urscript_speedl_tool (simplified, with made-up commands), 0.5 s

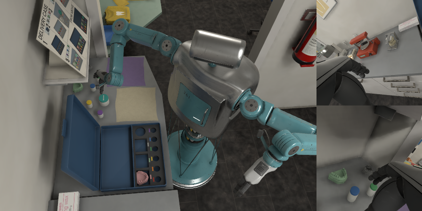R -294 1342 996, -34 94 0, -37 -14 92, 94, tips 15 -8 124, 21 101 125, 4 101 125. L 364 1035 339, 0 100 0, 71 0 71, 96, tips 15 12 123, 21 -106 124, 4 -106 125. Base. Camera 1454, 3 84 54, 100 -4 0

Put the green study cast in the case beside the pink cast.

right: speedl(in_tool([0.066, 0.083, 0.063, -0.15, 0.08, 0.27]), a=5)
right: rq_move(6)
right: set_thumb([0.000, 0.000, 0.000])
right: set_index([0.000, 0.000, 0.000])
right: set_middle([0.000, 0.000, 0.000])
left: speedl(in_tool([0.000, 0.000, 0.000, 0.00, 0.00, 0.00]), a=5)
left: rq_move(0)
left: set_thumb([0.000, 0.000, 0.000])
left: set_index([0.000, 0.000, 0.000])
left: set_middle([0.000, 0.000, 0.000])
set_base([0.000, 0.000, 0.000])
